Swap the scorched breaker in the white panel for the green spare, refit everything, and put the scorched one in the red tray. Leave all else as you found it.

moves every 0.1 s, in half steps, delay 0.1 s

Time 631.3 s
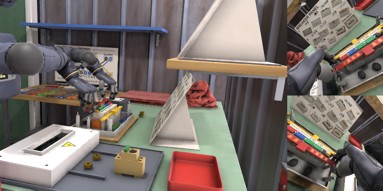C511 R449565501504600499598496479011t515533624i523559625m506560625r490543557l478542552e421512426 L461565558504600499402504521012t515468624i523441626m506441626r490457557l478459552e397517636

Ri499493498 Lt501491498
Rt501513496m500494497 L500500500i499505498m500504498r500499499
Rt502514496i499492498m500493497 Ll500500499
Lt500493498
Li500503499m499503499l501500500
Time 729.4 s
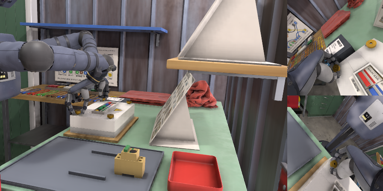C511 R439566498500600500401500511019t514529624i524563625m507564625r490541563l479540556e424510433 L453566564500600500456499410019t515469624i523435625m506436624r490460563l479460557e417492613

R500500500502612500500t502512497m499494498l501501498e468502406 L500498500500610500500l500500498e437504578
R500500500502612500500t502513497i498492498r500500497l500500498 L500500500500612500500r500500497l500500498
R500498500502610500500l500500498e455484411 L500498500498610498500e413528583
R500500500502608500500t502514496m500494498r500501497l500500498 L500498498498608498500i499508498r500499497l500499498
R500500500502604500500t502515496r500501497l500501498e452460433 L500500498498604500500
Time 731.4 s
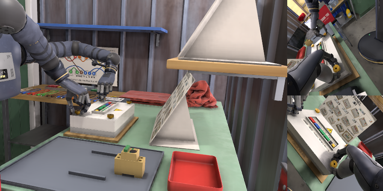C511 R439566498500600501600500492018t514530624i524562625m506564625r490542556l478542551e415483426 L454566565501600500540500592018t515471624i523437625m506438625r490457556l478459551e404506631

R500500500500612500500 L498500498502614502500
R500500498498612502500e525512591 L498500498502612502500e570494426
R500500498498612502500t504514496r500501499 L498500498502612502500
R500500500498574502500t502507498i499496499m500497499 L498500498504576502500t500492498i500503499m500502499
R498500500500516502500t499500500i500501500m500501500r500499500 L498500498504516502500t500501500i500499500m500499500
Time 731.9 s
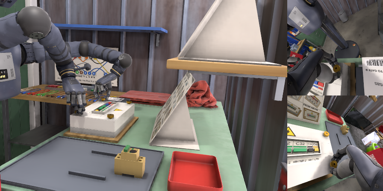C511 R439566498500600500554500416019t514529624i523562625m506564625r490543556l478542551e421486446 L454566564500600499597500522019t516471624i524436625m507437625r490457556l478459551e419506615

R498500500500460500500t500499500i500502500m500502500r500499501 L496500500502458500500t499502500i500499500m500498500e485498521
R498500500500418500500t500497500i500503500m500503500e485480451 L496500500502418500500t499503500i499498500m500497500
R498500498500398500500t500496500i500504500m500504500 L498500502502400500500t500503500i500496500m500496500
R498500498500392500500t499494500i500507500m500505500r500499502l500499502e473488411 L498500502502394500500t501505500i500494500m500493500r500502502l500501501
R498500498500392502500t500496500l500499503 L498498500500392500500r500501504l500501503
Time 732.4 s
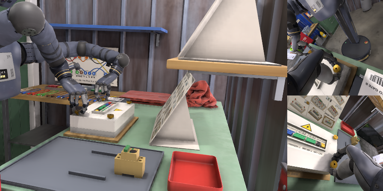C511 R439566498500600500595500469029t514524624i524568626m506569625r490542557l478542551e417483433 L454566564500600500561499579029t515476624i523432625m507433625r490457556l478459551e409506626

R498498498500392502500r500499506l501498506e462502398 L498498500500392500500t500502500r500502507l501503504e419500561
R498498498500392500500m500501501r500499504l501499503 L498500502500392500500r500501506l501501505
R500500500502394500500l501498504e455506417 L498500500500394500500r500500504
R500500500502406500500r500500502l501499503 L498500500498408500500r500500502l500500503
R500498500502426500500r500500502e472486470 L500500500498428498500r500500502e457496523
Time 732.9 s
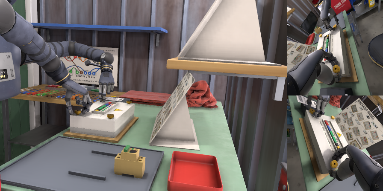C511 R438566498500600499581501559034t515522624i523571626m506571626r490540562l479539558e407484411 L453566564500600500471500596034t515478624i523429625m507429625r490459564l479461557e390507639

R500498500502440500500r500500502l500500502e480470493 L500500500500442500500l500500502
R502500498502446500500r500500502 L500500500500446500500r500500502
R504500498502448500500r500500502e494498494 L498500500500446500500r500501501
R504498500502450500500e504544474 L498500500500448500500
R502498500500450500500e512580463 L500500498502450500500
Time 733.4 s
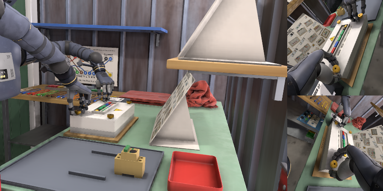C511 R439565498500600500542500591034t515522624i524571626m506571626r490540566l479539559e405483408 L453566565500600500428500570034t515478624i523429625m507429625r490460566l478461559e385506642

R500502498500450500500e514594465 L500502498502450500500e502510498
R500502500500446500500e515600475 L500500498500446500500
R500500500500432500500e519608491 L500500500500432500500
R500500500500420500500 L502498500500420500500
R502502498500408500500 L502500500500408500500
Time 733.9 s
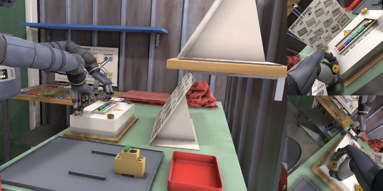C511 R439566498500600500478500598034t515522624i524571626m506571626r490540566l479539559e410508404 L453566564500600500401500512034t515478624i523429625m507429625r490460566l479461559e389506639

R502500500500398500500 L502500500500398500500
R500502500500394500500e547524575 L500500500502394500500
R500502502500392498500 L500500500502392502500
R500500502498392498500e542496594 L500500500502392502500e587482417
R500500502498392500500t500502500i500498500m500498500e536484596 L498502498502392502500t500498500i500502500m500501500e575474415
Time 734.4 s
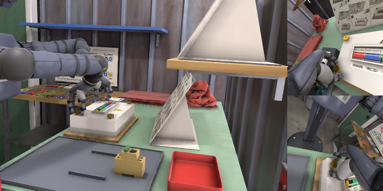C511 R439566498500600501411499546034t515522624i524571626m506571626r490540566l479539559e421514424 L454566564501600499427500432034t515478624i523429625m507429625r490460566l479461559e411501623

R500500500498392498500t500505500i500495500m500494500 L498502500502392502500t500495500i500505500m500505500e559454414
R500500500498394498500i500495500e521482583 L498500500502392502500t500495500e543446421
R500500500496424498500t500505500i500495500m500494500 L498496498502422502500t500495500i500505500m500505500
R502500500496466498500t500504500i500494500m500495500e504482530 L500496498502466502500t500495500i500505500m500505500e511484477
Rt500505500i500496500 L498500500500492502500t500496500m499500500
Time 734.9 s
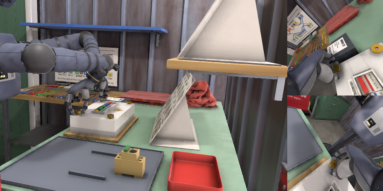C511 R439566498499600501403499474022t515527625i524565626m506564626r490540566l479539559e425510441 L454566564501600500492500400022t515472625i524435626m507434625r490460566l479461559e421493608

Rt501503499i500499499m500499499 Lt500497499i500501499m500501499
R500500498t501508497i499496498m500496497r500500498l500500498 Lt501491497i499503498m500503498r500499498l500500498
Rt502514496i499493498m500494497r500500497l501500497 Lt501486495i499507497m500507497r500500497l501500497
R500500498500512498500t502514496i499492498m500493497 L500500500500514500500t500491498i499505499m500504499
R500498498500552498500r500500497l501501497 L500498500500554500500t500491498i499505499m500505499r500500497l501499498
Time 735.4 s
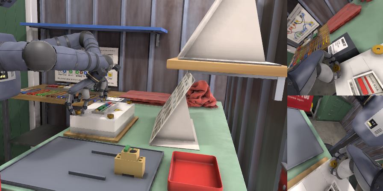C511 R439566498500600500403500477018t514530624i524564625m506563625r490540563l479539557e425510440 L453566564500600500489500401019t516470624i524436625m506435624r490460563l479461557e421493608

R500498498500592500500t502514496i499492497m500492497r500500497e486506433 L500498500500592500500i499505499r500500497l501499498e465492548
R500500498502610500500l500500498 L500500500500608500500t500490497l500500498
R500500498502612500500t503514496i499492498r500500497l500500498e468498406 L500500498498610500500t500488496i499506498m500505498r500500497l500500498e436504578
R500498498502612500500 L500500498498610500500t501486496m500506498l500500498
R500498498500612500500t504514496r500501497l500501498e455484409 L498500498500610500500r500499497l500499498e415524585
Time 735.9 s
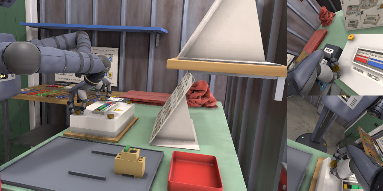C511 R439566498500600499423501564018t514530624i524563625m506562625r491540559l479540554e419510419 L454566564499600500414499449019t515470624i523437625m506435625r490460559l479460553e407493625

R500498498502610500500 L498500500500608498500l500499498
R498498498502606500500e452462431 L500500498498604498500
R498498498504596500500m499493498r499501499l500501499e457444450 L500500498498596500500r499499499l500499499
R498500498502586500500e464426472 L500500498500586500500
R498498498502576500500 L500500498500576500500
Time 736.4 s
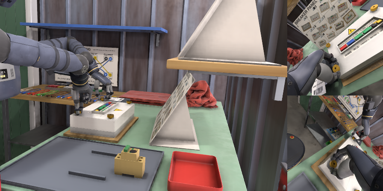C511 R439566498500600499504501600018t514530624i524563625m506562625r490541557l478541552e408498404 L453566564499600501407499536019t515470624i523437624m506436625r490459557l478458551e388501640

R498498500502566500500r500501499l500501499 L500500498498566500500r500499499
R498498500502558500500e485418525 L500500498498558498500
R496500500500554500500e490434527 L500500498498556498500e502518504
R496500500500554500500e497474512 L500500498500556500500e508524500
R496500500500560500500 L500500498500560500500
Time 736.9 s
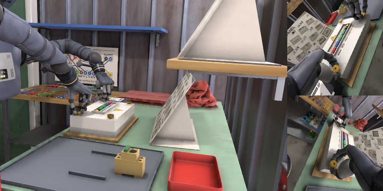C511 R439566498500600500555501584018t514530624i524563625m505562625r490542556l478542551e405483408 L453566565500600500440500580019t516470624i523437624m507436625r490458556l478458551e386505641

R498500500500564500500 L500498498500564500500
R498500502500566498500 L500498498500566500500
R498500502500580500500 L500500498500582500500t499485495i500504499r500499499
R498500502500598500500e542498570 L500500498500600500500
R498500502500610500500 L500500498500610500500
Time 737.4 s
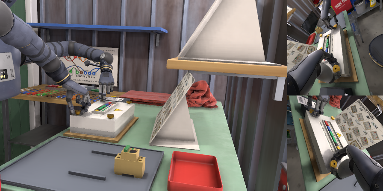C511 R439566497499600500596501528018t514530624i524563625m505562625r490542556l478542551e411485416 L453566565500600500505500600019t516470624i523437624m507436625r490457556l478458551e396507636

R500500502500612498500t505515496i498492497r500501500e544490608 L500500498500612502500
R500500502498612500500 L500500496500614502500e584496429
R500500502498612500500 L498500496502614500500
R500500502498612500500 L498500496502612500500e566494428
R500500502500608500500t503513496i499493498m501496498 L498500496502608502500t498488496i499503499m499505498
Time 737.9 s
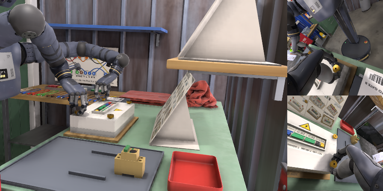C511 R439566498500600500567500426018t515529624i523563625m505561625r490543556l478542551e420486441 L454566565501600499592500540019t517470624i524437625m507436625r490457556l478458551e415506620

Rt501505499i500497499m500498499 L498500496502564502500t499495499i500501500m500502499
R500498502498502500500t500499500i500501500m500501500e501496510 L498500496502506502500t500501500i500499500m500499500
R500498502498448498500t501498500i500502500m499501500e491482479 L498500498504450500500t499502500i500498500m500498500
R500500502500414498500t501497500i500503500m500503500 L498500500504414500500t499503500i500497500m500497500e461502548
R500500500500396500500t500496500i500503500m500504500 L498500500502396502500t499503500i500496500m500495500
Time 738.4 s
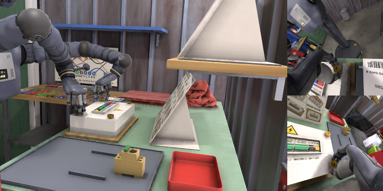C511 R439566498500600500579500438023t515527624i524566625m505564625r490543556l478542551e420486440 L454566564501600500584499554024t516473624i524435625m506435625r490457556l478458551e415506620

R500498500500392500500t500495500i500505500m501508500r500498503l501498502e473490409 L498498500500392502500t500504500i500495500m500495500r500502504l500502502e432500568
R498498500500392500500m501507500r500497504l500499503 L498500502500392500500t499504500m500496500l501503503
R498498498500394500500i500503500m501504500r500498506l501498506e458502400 L498498502500392500500r500502507l500501504
R498500498500394500500l500499504 L498500502500394500500t499501500l500501503e423498553
R498500498502396500500r500500503 L498500500500396500500r500500504l500500502
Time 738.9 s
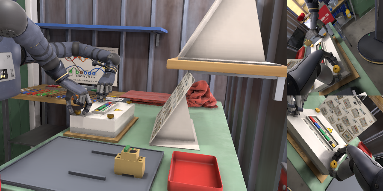C511 R439566498500600499595501531034t515522624i524571625m506571625r490540562l479540556e411485416 L454566565500600500502500600034t515478624i524430625m506429625r490460562l478460555e396507636

R500500498502412500500r500500502l500500502e463494446 L498500498500410500500i500499500r500500502l500500502
R502500498502430500500r500500502e473476478 L498500498500430498500r500500502
R502500500502440502500r500500502l500500502 L500500500500442498500r500500502l501500502
R502500500500444502500r500500502 L500500502500444500500
R504498500500446500500e497514484 L500500502500444500500l500500502
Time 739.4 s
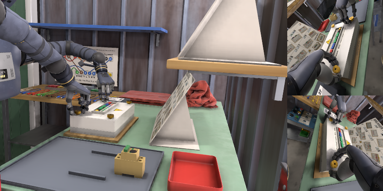C511 R438566498499600499555501583034t515522624i524571625m506571625r490540565l478540559e405481409 L453566564500600500440500580034t515478624i524429625m506429625r490459565l479461558e386506641

R502498500500448498500e506562470 L500498500502446500500l500500502
R500500498502448500500l501499501e510590463 L498500498502448502500e500506500
R500502498502446500500e512598471 L500500498500448500500
R500502500500436500500e517606485 L500502498500436500500
R500502500498424500500e527600510 L500500500500422500500
